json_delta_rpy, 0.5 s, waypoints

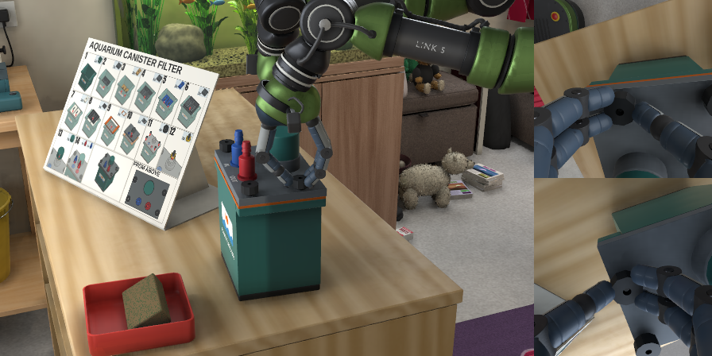R 665 -109 206, 5 12 -99, 2 99 12, 13, tips 0 -15 143, 12 15 145, -12 16 145. L 638 66 208, -13 -4 -99, 99 -7 -13, 14, tips 0 16 144, 12 -15 146, -12 -15 146. Base. Camera 736 1124 672, -4 -91 -40, -100 6 -2

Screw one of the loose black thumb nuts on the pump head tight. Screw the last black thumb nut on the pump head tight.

{"right": {"position": {"x": 1.8, "y": 0.2, "z": 2.4}, "rotation": {"roll": 0.0, "pitch": -0.2, "yaw": -1.3}, "grip": 0.01, "thumb": {"thumb_x": 0.0, "thumb_y": 28.4, "thumb_z": -16.6}, "index": {"index_x": 0.0, "index_y": -25.7, "index_z": -12.9}, "middle": {"middle_x": 0.0, "middle_y": -25.9, "middle_z": -12.8}}, "left": {"position": {"x": -2.0, "y": 0.1, "z": 0.0}, "rotation": {"roll": -0.1, "pitch": -0.1, "yaw": -1.0}, "grip": 0.00, "thumb": {"thumb_x": 0.0, "thumb_y": -18.6, "thumb_z": -8.1}, "index": {"index_x": 0.0, "index_y": 13.2, "index_z": -5.1}, "middle": {"middle_x": 0.0, "middle_y": 16.2, "middle_z": -7.0}}, "base": {"forward": -0.2, "left": 0.1, "turn_left": 0.0}}
